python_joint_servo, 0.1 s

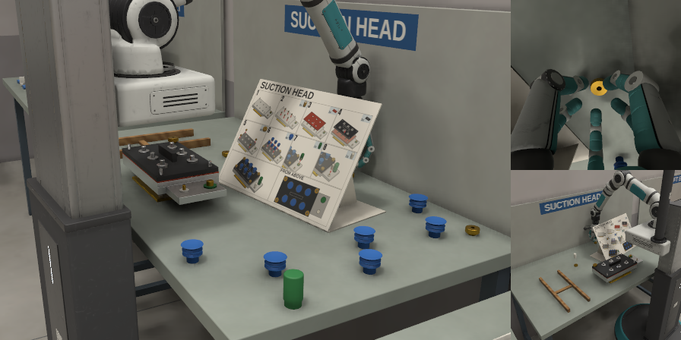R joints -4 58 86 0 36 77, 650 38 47, 0 0 -100, 28 -96 0, 44, tips 0 -30 146, 28 -9 146, 18 25 147, -17 23 147, -28 -9 146. Torso joints 783. Base. Camera -387 -1109 526, 51 80 -31, 84 -54 0
arm.servo_j([-0.061, 1.012, 1.502, 0.005, 0.626, 1.346])
arm.gripper.move(0.044)
arm.move_thumb(0.000, -0.030, 0.146)
arm.move_index(0.028, -0.009, 0.146)
arm.move_middle(0.018, 0.025, 0.147)
arm.move_ring(-0.017, 0.023, 0.147)
arm.move_little(-0.028, -0.009, 0.146)
torso.move(0.783)
base.move(0.000, 0.000, 0.000)

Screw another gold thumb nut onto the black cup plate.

arm.servo_j([-0.059, 1.066, 1.461, 0.008, 0.610, 1.342])
arm.gripper.move(0.043)
arm.move_middle(0.017, 0.024, 0.146)
arm.move_ring(-0.017, 0.024, 0.147)
